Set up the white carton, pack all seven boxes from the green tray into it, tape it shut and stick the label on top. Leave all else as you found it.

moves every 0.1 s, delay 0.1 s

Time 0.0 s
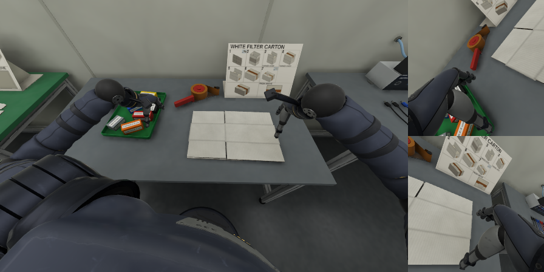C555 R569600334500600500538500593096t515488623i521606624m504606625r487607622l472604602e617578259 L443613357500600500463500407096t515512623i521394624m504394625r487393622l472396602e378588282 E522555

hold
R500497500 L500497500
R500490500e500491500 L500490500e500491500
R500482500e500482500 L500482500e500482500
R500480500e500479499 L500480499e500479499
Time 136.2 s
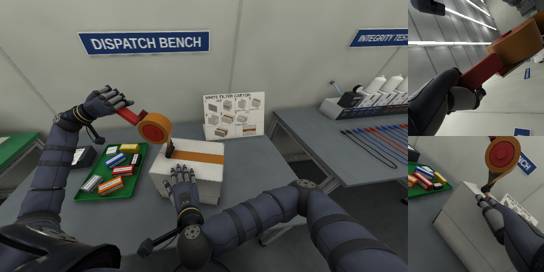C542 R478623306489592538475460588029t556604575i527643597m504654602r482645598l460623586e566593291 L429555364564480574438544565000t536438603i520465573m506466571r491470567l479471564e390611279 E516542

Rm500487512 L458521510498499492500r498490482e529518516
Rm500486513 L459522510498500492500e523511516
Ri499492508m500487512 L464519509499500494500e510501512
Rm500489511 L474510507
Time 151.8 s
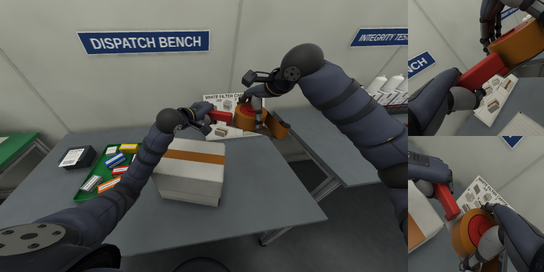C542 R538569352500600501476499597096t515489622i521615618m504610623r488609620l472603603e601559285 L507583364536584541456554428000t536438604i519465573m506466571r491470567l479471565e431616305 E516542

Rt501526503i499487504m500490501r500495501
Ri499488504m500488502 Lm499489483
Rr501494502
Rt500521503r501498501
hold
hold
Ri499490503r501494502
R499499499
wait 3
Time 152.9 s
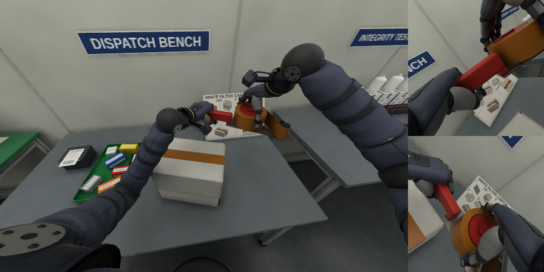C542 R538569352500600501475499597096t515492623i521612619m504610624r487608621l472604602e601559285 L507583364536584541456554428000t536438604i519465573m505466571r491470567l479471565e431616305 E516542

L500499499500500500500t498499500i501497496m500494494r499495493l499493490
Lt498510510i500501514m500496505r500499500l499493491
Lt496535521i501482542m499484533r499494522l500497504
L501500499t489554520i503447551m499454549r496466549l498488529
Lt483554510i503436535m498435542r496440550l494455542
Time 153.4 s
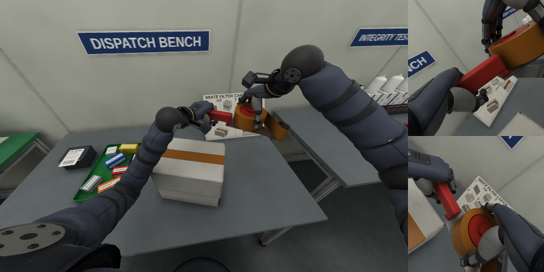C542 R538569352500600502475498597096t515492623i521612619m504610624r487608621l472605602e602560285 L507582364537584540457554428009t532471624i521445618m505449607r490462596l479468577e431616305 E516542

Rt499523502r502492502 Lt487538500i500454508m499453519r498439527l492432528
Lt490521496i499480497m500479502l496447507
Lt495510497i499490497m500489499r501485499l501475495
Lr500489498l501490495
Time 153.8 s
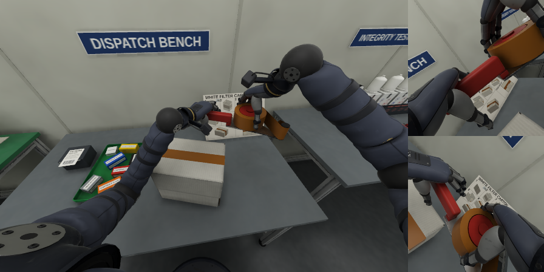C542 R538569352500600501476499597096t516494624i522612619m504610624r487608621l472605602e601559285 L507582364536584541456554428096t516510624i521397625m504400625r488401623l471402606e431616305 E516542

Rt497520502i498490504m501486502 Lm500494500
Ll500495497
hold
L499490500
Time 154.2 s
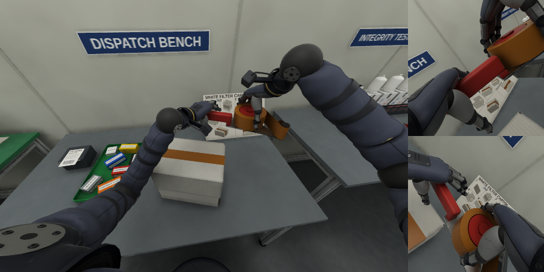C542 R538569352500600501476499597096t516493624i522613619m504610624r487608621l472605602e601559285 L507583364536584541456554428096t516512623i521394624m504394625r488394622l472398603e431616305 E516542

L499473500
L500461499
Rt496520502m502486502r502491502 L501457499
L489464502
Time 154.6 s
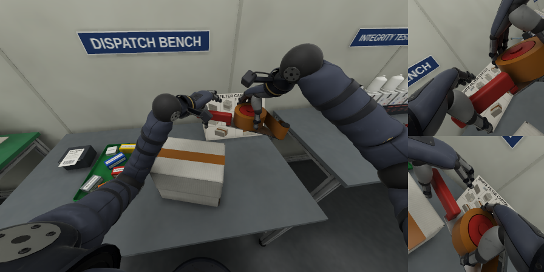C542 R538569352500600501476499597096t516494624i521613619m504610624r487608621l472605602e601559285 L507568364536584541456554428096t515512623i521394624m504394625r488393622l472398604e436607314 E516542

L468477509
L454486513
L449489514t499500500e473496496
Rt495520502r503492502 L462492510e480497496
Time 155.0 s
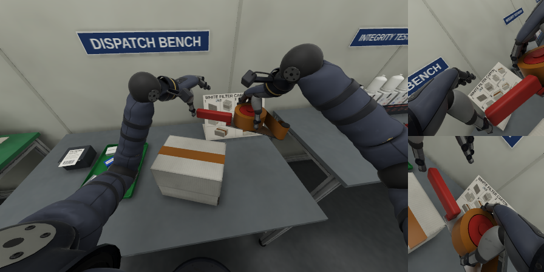C542 R538569352500600501476499597096t515493624i521613619m504610624r487607621l472605602e601559285 L490560370536584541456554428096t515512623i521394624m504394625r488393621l472398604e427602316 E516542

L484496504
hold
hold
hold
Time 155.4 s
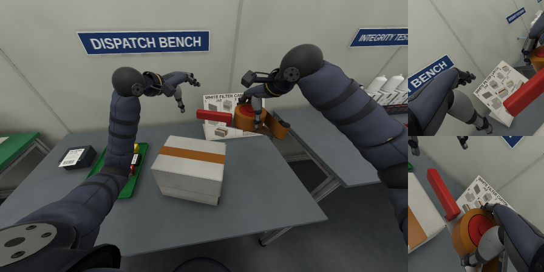C542 R538569352500600501476499597096t514493623i522613619m504610624r487608621l472605602e601559285 L485559371536584541456554428096t515512623i521394624m504394625r488393621l472398604e423602315 E516542

hold
L499499499
L499499499
L499500499
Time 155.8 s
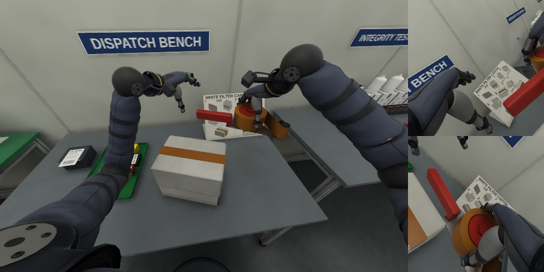C542 R538569352500600501476499597096t514493623i522613619m504610624r487608621l472605602e601559285 L485559371536584541456554428096t515512623i521394624m504394625r488393621l472398604e424602315 E516542

hold
hold
Rt498520502i497490504r502491503
B501500500
Rr503490503 B507500500
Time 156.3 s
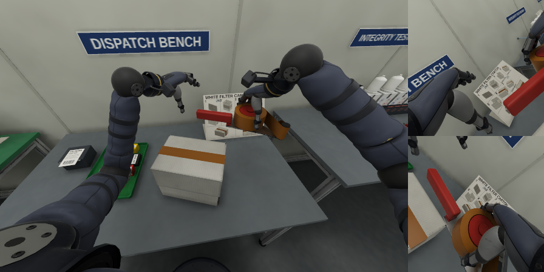C542 R538569352500600501476499597096t514493623i521614619m504610624r487608621l472605602e601559286 L485559371536584541456554428096t515512623i521394624m504394625r488393621l472398604e424602315 E516542

B516500500
Rr503492502 B519500500
B512500500
hold
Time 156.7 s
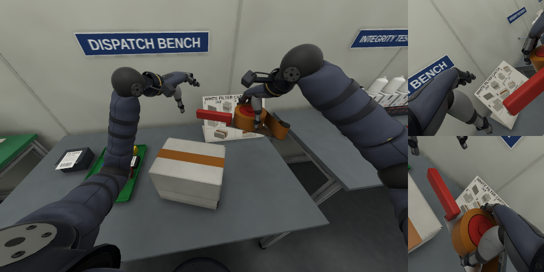C542 R538569352500600501476499597096t514493623i521614619m504610624r487608621l472605602e601559285 L485559371536584540456554428096t515512623i521394624m504394625r488393621l472398604e423602315 E516542

hold
hold
hold
hold
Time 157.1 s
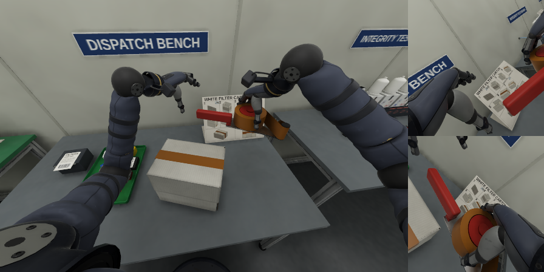C542 R538569352500600501476499597096t514493623i521614619m504610624r487608621l472605602e601559287 L485559371536584541456554428096t515512623i521394624m504394625r488393621l472398604e424602316 E516542

R500521510t497519502i497489504r503491502
R498539514500500501500
R497546515
R499543516500500501500r503490503
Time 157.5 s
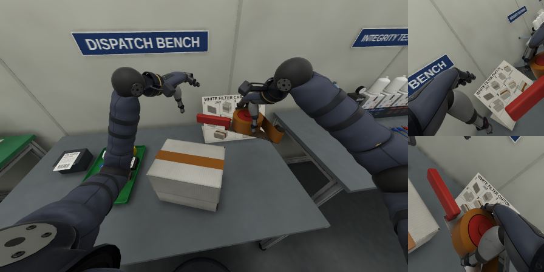C542 R538581356500600501476499597096t514493623i521614619m504610624r487608621l472605602e600567285 L485559371536584541456554428096t515512623i521394624m504394625r488393621l472398604e424602315 E516542

R501544516
R503545513
R505546509m502487501r503491502 L500499499
R508546507500500501500e503520491
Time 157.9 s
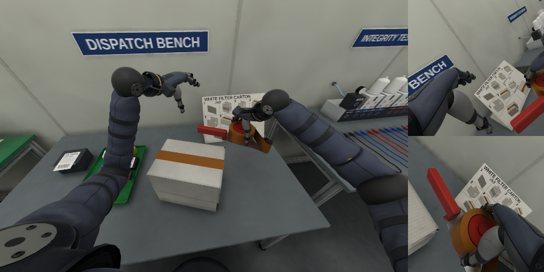C542 R538601362499600500476500597096t514493623i521614619m504610624r487608621l472605602e599578283 L485559371536584541456554428096t515512623i521394624m504394625r488393621l472398604e424602315 E516542

R510546506
R512546505
R512546504
R512546504
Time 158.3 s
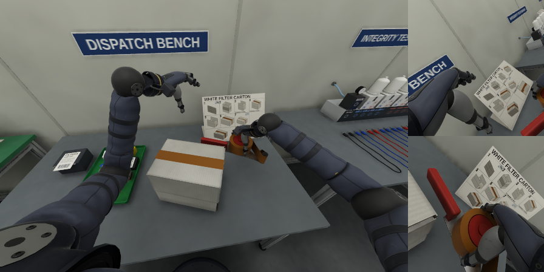C542 R543623365498600500476500597096t514493623i521614619m504610624r487608621l472605602e600587279 L485559371536584541456554428096t515512623i521394624m504394625r488393621l472398604e423602315 E516542

R511546503
R509546503
R505546502i496489503r503490503e494516494
R502543500e493514495
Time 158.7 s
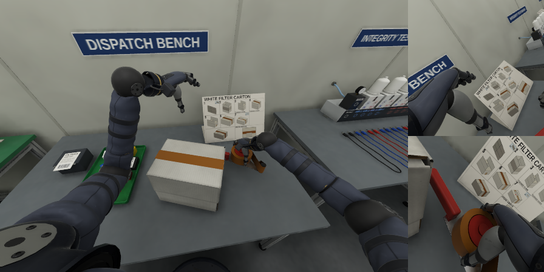C542 R547644367498600499476500597096t514493623i521614619m504610624r487608621l472605602e597595276 L485559371536584541456554428096t515512623i521394624m504394625r488393621l472398604e423602315 E516542

R500529499e494511496
R499515499e496507498
R499505500e499502499
hold
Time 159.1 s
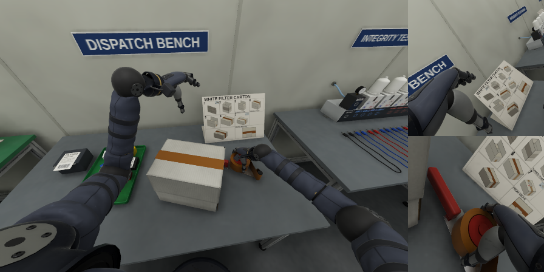C542 R548656367498600500476500597096t515493623i521613619m504610624r487608621l472605602e595599275 L485559371536584541456554428096t515512623i521394624m504394625r488393621l472398604e423602315 E516542

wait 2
R500500499t498509502i498495502m501493501r502495501l500501500
Rt500501500i500500501m500500501r500500501
R500500500t500499500i500501499m500501499r500501499l500501499
Rt500499500i500502498m500502498r500502499l500503498
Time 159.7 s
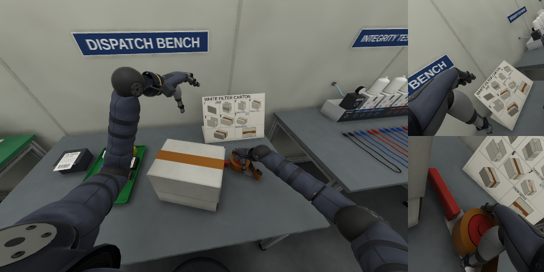C542 R548656367498600500476499597096t515491623i521615618m504611624r487610621l472605602e595599275 L485559371536584541456554428096t515512623i521394624m504394625r488393621l472398604e424602315 E516542

Rt500498500i499503497m500503497r501503498l500504497
Rt500494498i499509493m500506495r501503497l500507495
Rt500484492i500512491m500514489r501512491l500511491
Rt500476483m500511492r500515489
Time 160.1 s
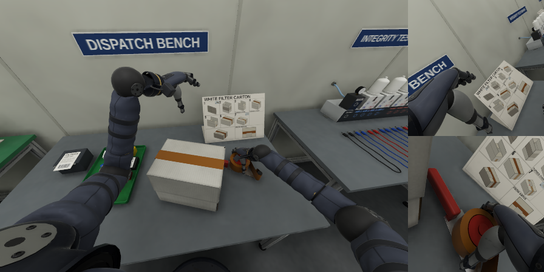C542 R548656367498600500476500597096t515484621i520621613m504616619r488613618l472612597e595599275 L485559371536584541456554428096t515512623i521394624m504394625r488393621l472398604e424602315 E516542

Rt500485490i501506496m500507495r500511492l499506494
Rt500496496l499504495
hold
Ri500499501
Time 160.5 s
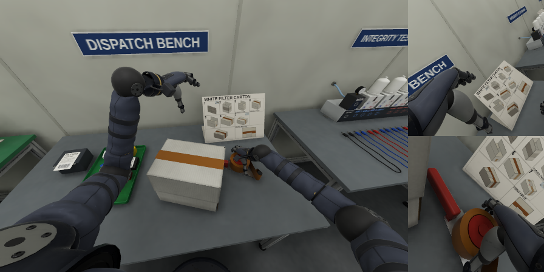C542 R548656367498600500476500597096t515467610i521629607m504626612r488626609l471619591e595599275 L485559371536584541456554428096t515512623i521394624m504394625r488393621l472398604e424602315 E516542

Rt500501500i500497503l499503497
Ri500496504
hold
R500499500
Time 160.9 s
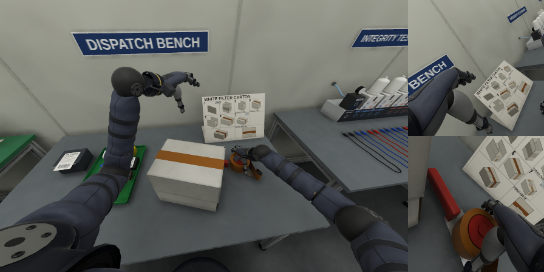C542 R548656367498600500476500597096t515468611i521626611m504626612r488626608l470621588e595599275 L485559371536584541456554428096t515512623i521394624m504394625r488393621l472398604e424602315 E516542

R500490499
R500474498
R501464498
R500461498
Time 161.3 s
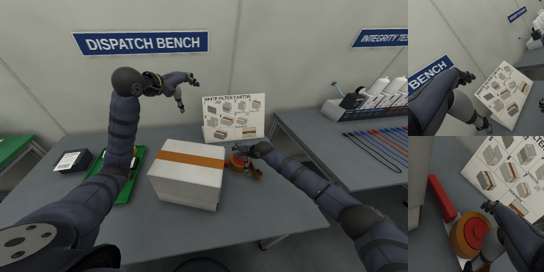C542 R548647367498600500476499597096t515468611i521625611m504626612r488626608l470622588e598596275 L485559371536584541456554428096t515512623i521394624m504394625r488393621l472398604e424602315 E516542

R499469498
R500485499
hold
hold
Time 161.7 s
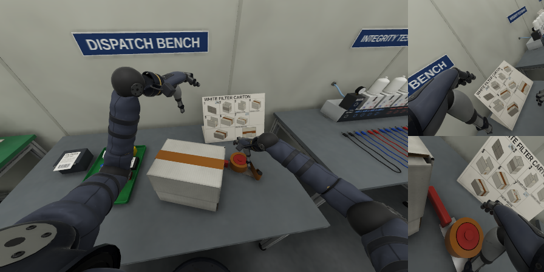C542 R548639366498600500476500597096t515468611i521625611m504626612r488626608l470622588e600593276 L485559371536584541456554428096t515512623i521394624m504394625r488393621l472398604e424602315 E516542

hold
Rt500502502i500498503m500499501
Rt503507506i500492507m500494505r500497503l500499501
Rt499514510i500487510m500489509r500491507l501495506
Rt498516509i500485509m500486510r500489509l501490509
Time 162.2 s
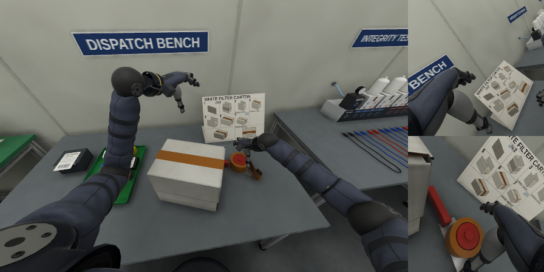C542 R548639366498600500476500597096t516475617i521618618m504620617r488623612l471620589e600593276 L485559371536584541456554428096t515512623i521394624m504394625r488393621l472398604e424602315 E516542

Rt501512506i500488506r500486509l501487511
Rt500507503m500491504r500489506l500492506
Rt500503501l500495503
Ri500499500
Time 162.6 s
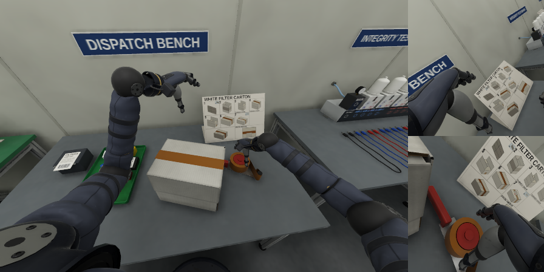C542 R548639366498600500476500597096t515488623i521606624m504608625r488608621l472604602e600593276 L485559371536584541456554428096t515512623i521394624m504394625r488393621l472398604e424602315 E516542

R499500499501499501500t500504501i500496501m500495500r500494501l500497502 L497502498500501500500t500496501i500504501m500504500r500504500l500504502
R497498492504494504500t500512501i500489501m500487500r500487501l500492504 L483511488501507498500t500488501i500512501m500512500r500512500l500511505
R495497483507489508500t500516501i500491500m500487500r500487500l500489505 L468521478502514496500i500513501m500512500r500512500l500511505
R494497479508487509500t500513500i500492499m500487500r500489500l500490504 L461525473503517495500t500487500i500512500m500512500r500512500l500512502e470530456
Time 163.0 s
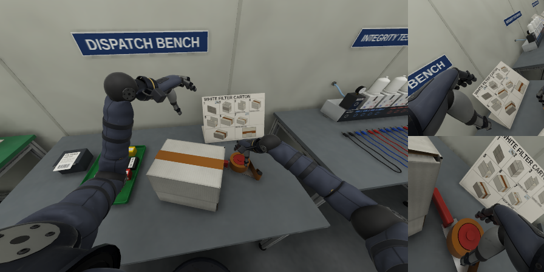C542 R546638362492600505467492594080t515500624i521594626m504596625r488596622l472595607e603594271 L478564366543582538450556434082t515502624i521406625m504404625r488404622l473409609e416608307 E516542

R494496480508486509500t500512500i500492499m500487500r500489500l500489502 L460525472503517495500t500487500i500512500m500512500r500512500l500512501e477528455
R495497481508486509500t500513500i500489500m500488501r500488500l500487501 L462527474502516496500t500487500i500512500m500512500r500512500l500511500e484525456
R495498481508486510500t500513500i500488500m500488500r500488500l500489500 L463528475502516496500t500487500i500512500m500512500r500512500l500510500e490521459
R495499481507486510500t500511500i500488500m500488500r500488500l500490500 L463529474502516496500t500489500i500512500m500512500r500512500l500503500e494518463
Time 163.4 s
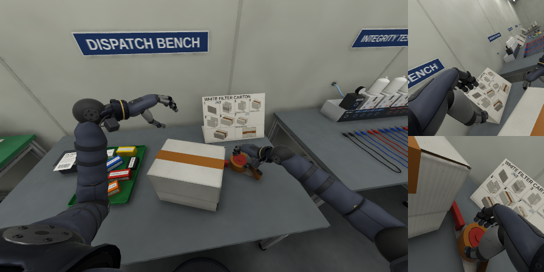C542 R543637354476596514450475583050t515515624i521581626m504580625r488581622l473579610e611597261 L461575354557577529440563450051t515487624i521421626m504419625r488419622l473424610e409620288 E516542

R494498481507486510500t500508500i500488500m500493500r500489500l500496500 L463530474501515497500t500490500i500505500m500511500r500510500l500503500e497515467
R494498481508487510500t500505499i500497499m500498499r500494500l500498500 L464531475501515497500t500498500i500506500m500505500r500505500l500502500
R495498481508487509500t500499500i500497500m500497500l500498500 L465531475502515496500t500497500m500503500r500503500
R494498481508486509500t500504500i500496500m500498500r500499500 L466531475502515497500t500499500i500502500
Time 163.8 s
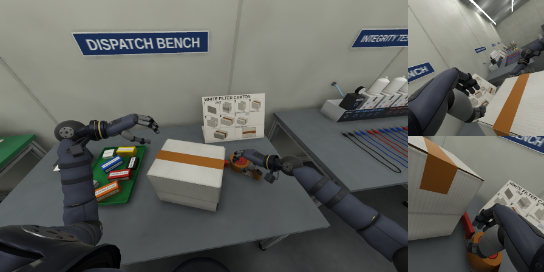C542 R540635346459589519439458568035t515523624i521573625m504573625r488571622l472574610e614600253 L446588342567573518435568467035t515479624i521429626m504429625r488429622l473427610e408625274 E516542

R494498482508486509500t501515497i500490499m500495500 L467532476501515497500t501490498i500505499m500504499e489501477
R494498482508486510500t500503500i500498500m500499500 L471534482501515497500t500498500i500502500m500501500e480495477
R494498481508486510500t500496500i500502500 L476535489502515497500i500499500e476489482
R494498482508486509500t499492502 L483537497502515496500e477486493
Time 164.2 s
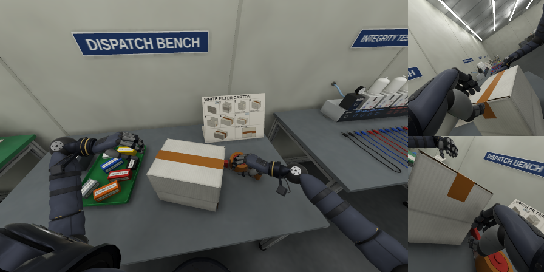C542 R536634338443580520435441548026t515528624i521568625m504570625r488571622l472572610e611608246 L433603334573568505433572484028t515475624i521432625m504431625r488430622l473427610e401624265 E516542

R494498482508486509500i500502500 L491539506502516496500m500499500e479484506
R494499483508486509500 L499542516502516497500e482481521
R494499483508486509500 L505543524502516497500e488479534
R494499483507487509500 L508544527502515496500e497480545
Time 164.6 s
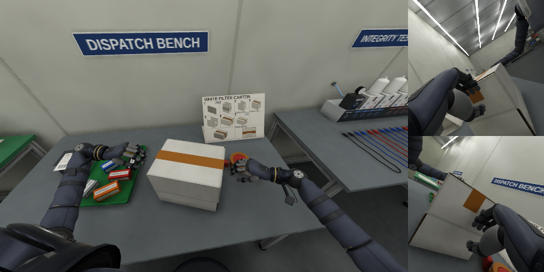C542 R533633330429569516436428525031t515523625i521570625m504570625r488571622l472572610e606614244 L433621339576564488436577503031t515476624i521430625m504430625r488430622l473427610e394616273 E516542

R494499484507488509500 L508541526502514497500e507482550
R497499490505492505500 L505526516502508499500e508488534
R499500496
R500499498500499500500 L500501499500500501500
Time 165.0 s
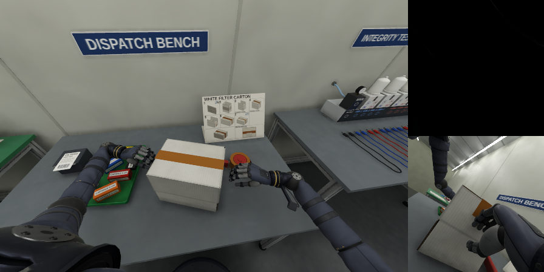C542 R531632325422562512440421512031t515523625i521570625m504570625r488571622l472572610e602617244 L435632346576561479440579513031t515476624i521430625m504430625r488430622l473427610e396611287 E516542

hold
R500500501
hold
hold
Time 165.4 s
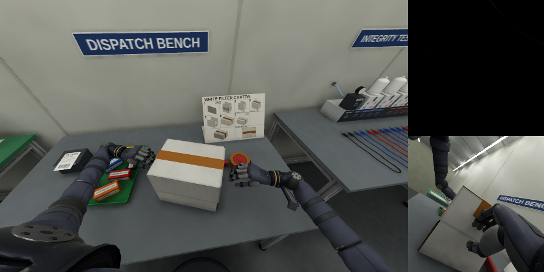C542 R531632325422562511440421512031t515523625i521570625m504570625r488571622l472572610e602617244 L435633346576561479440579512031t515476624i521430625m504430625r488430622l473427610e396611287 E516542

R491500501 L509499495
R483500503 L519498490
R483500503 L519498492
R486500503 L515499496
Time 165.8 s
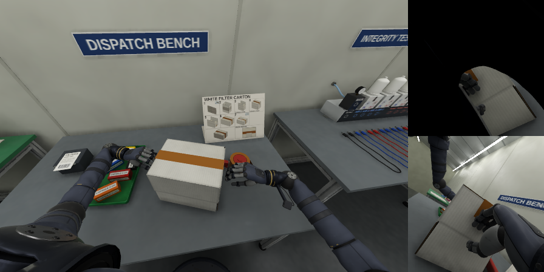C542 R526632326422562511439421512031t515523625i521570625m504570625r488571622l472572610e600618246 L441632343576562479439579512031t515476624i521430625m504430625r488430622l473427610e396613284 E516542

R489499503 L511500498
R492499502 L508500499
L506501499m500497501
R495501500m499506502 L505501499m500494502
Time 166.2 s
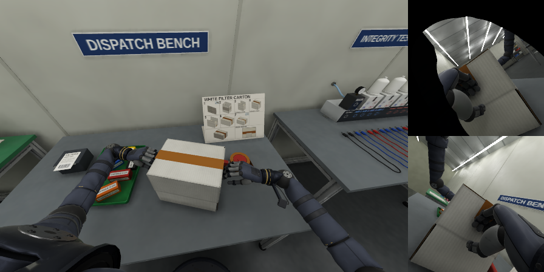C542 R523631327422561512440421512028t515523625i521569625m505565623r488571622l472572610e599618247 L443631343577561480440579512027t515476624i521432625m504435624r488430622l473427610e397614283 E516542

R495496500i500502501m499507503 L505496499m500493502
R495489500498499500500m499508503 L505489499499501501500i500497501m500491503
R495482499492499502500m499510504e506493506 L504483498493501501500m500489503
R495480499486499504500i501504501m499512504e507492507 L504481498486500502500i500496501m500488503
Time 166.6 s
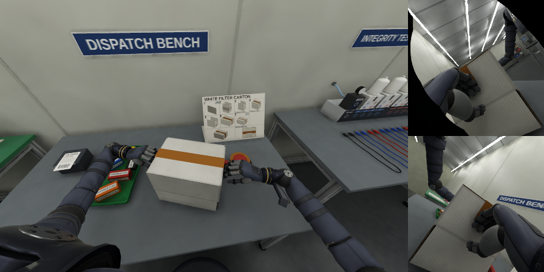C542 R523627327420560508442420517027t515523625i521567625m504564624r488570622l472572610e600617248 L443626343576560476440580508027t515476624i521433625m504436624r488430622l473427610e396613282 E516542

R495483499484499505500i501505501m499513504 L504484498483500502500i500495501m500487503
R495486499483499505500m499513503 L504488498482500501500m500486503
R495490498482500505500i500506501m499514503 L504491498482500502500i500494501m500486503
R495492498483500505500m499514502 L505492498482500502500m500486503e495495500
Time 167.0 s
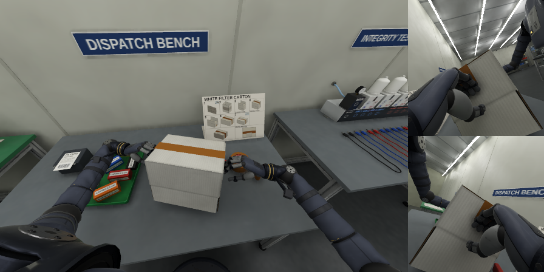C542 R523620326416553494449423537029t515523625i521568625m504566625r488570622l472572610e602615248 L443620342576553462438578486029t515476624i521432625m504433624r488430622l473427610e394612282 E516542

R494493498483500505500m500514502 L505494498482500502500i500494501m499487503
R494495498483500505500i501506501m500514502 L505497498482500502500m499487503
R494497498482500505500 L505499498482500502500m499487503
R493499499482500505500i501506501 L505500497482500502500m499487503
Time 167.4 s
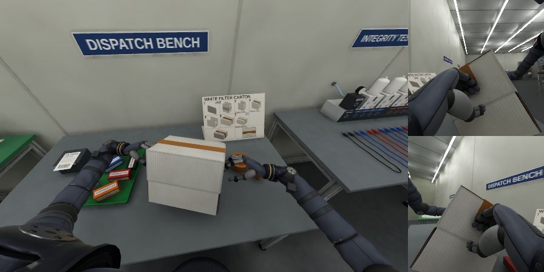C542 R523618325411543483456431557030t515523625i521569625m504569625r488570622l472572610e603615248 L443617341575542450437570465029t515476624i520431625m504432625r488430622l473427610e392610282 E516542

R493501498483500505500m500513502e501499501 L505501497482500502500i501494501m499486503
R494502498483500505500i501507501m500514502e501499500 L505503497482500502500i501493501
R494504498483500505500e499501499 L505505497482500502500m499486503
R493506498483501505500m499513503e496505497 L505507498482499502500m499486503
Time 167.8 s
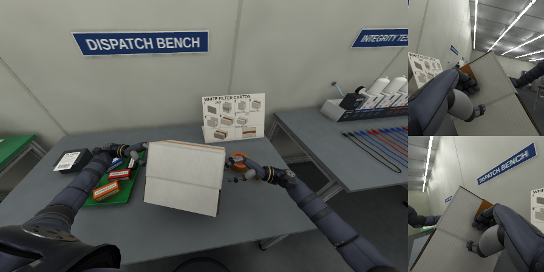C542 R523618325408530476462444574031t515523625i521569625m504570624r488570622l472572610e604615247 L443618341576529442437556446030t515476624i521431625m504431625r488430622l473427610e391610281 E516542

R493507499483501505500i500507501m499513503e493508495 L505508498482499502500
R493509498483500505500e493507496 L506509497482499503500
R493511498482501505500e496505496 L506512497483500503500i501494501
R493512498482501504500e494507495 L506513497483500502500
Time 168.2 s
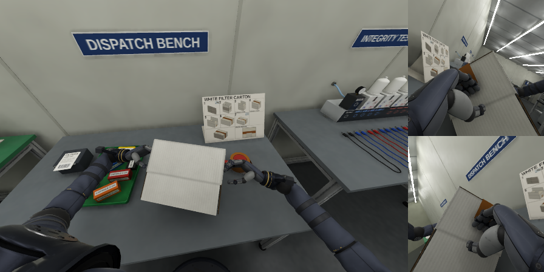C542 R523622325405516473469463588031t515523625i521570625m504571624r488570622l472572610e602617244 L443621341577516438437537431031t515476624i521430625m504430625r488430622l473427610e390610279 E516542

R493513499483500504500e492509495 L506514497482499502500
R493515499483501505500m499512504e493507496 L506516497482499503500i502494501m500487504
R492516499483501504500 L506517498482499503500
R492516498483500504500m500511504 L506517498482499503500e506508496
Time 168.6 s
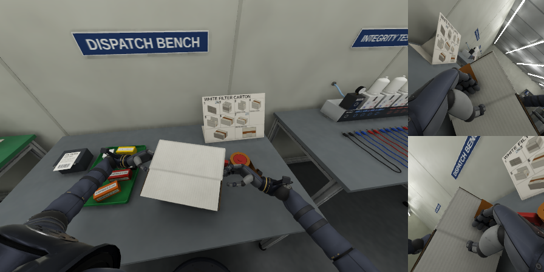C542 R523628325403503474474486596032t515523625i521570625m504571625r488570622l472572610e601619241 L443627341579502439439514422031t515476624i521430625m504429625r488430622l473427610e389610277 E516542

R493511498482501504500e496504497 L506512497483500503500
R493504499482501504500e497504495 L507505497483500503500
R492496499483501504500 L507498497482499503500
R492490499483500504500m500510503 L507492498482499503500i500495501m499488503e493497491
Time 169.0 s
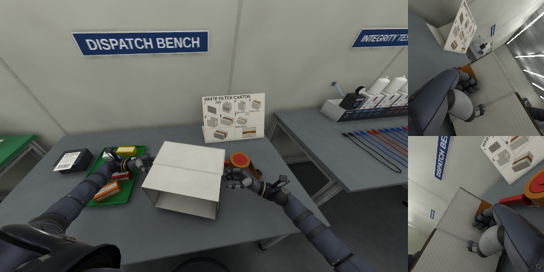C542 R523630326403491479478511597032t515523625i521570625m504571625r488570622l472572610e601620239 L443629342581490443442489419032t515476624i522429625m504429626r488430622l473427610e388610274 E516542

R492488499483500504500 L507490498483500503500m499489503e495498491
R492489499483501504500i501506502 L507490498483500503500e493495492
R492490499482501504500 L506491498482499504500
R492491499482500504500m500509503 L506493498482499504500i500495501
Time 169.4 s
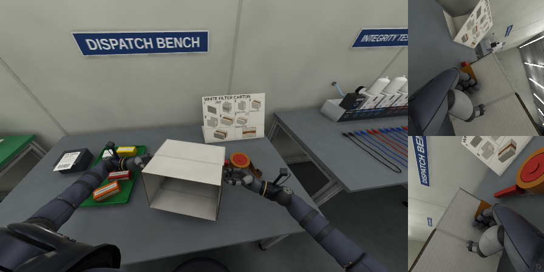C542 R523625327403481487481535592032t515523625i521570626m504571626r488570622l472572610e608614239 L444625342584481449446465423032t515476624i521430625m504429625r488430622l473427610e384607271 E516542

R492493499483500503500i501506501 L507494498483499503500
R492495500483500503500 L507496498483500503500m500490503
R492496500482500504500m499508503 L507497498482500503500i500496501
R492496500482500504500 L507498499482499504500
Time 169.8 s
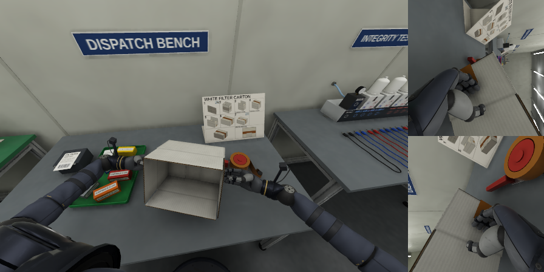C542 R523624328403475495481558580032t515523625i521570626m504571626r488570622l472572610e613608241 L444623343587475458452443434032t515476624i521430625m504429625r488430622l473427610e379601270 E516542

R492498500482500503500m499508503 L507499499483500504500
R492499500483500503500i501506500 L507501499483500504500
R492501501483500503500m500507503e505483515 L507502499482500504500m500491503
R492502501482500503500e504483516 L507503499482500504500
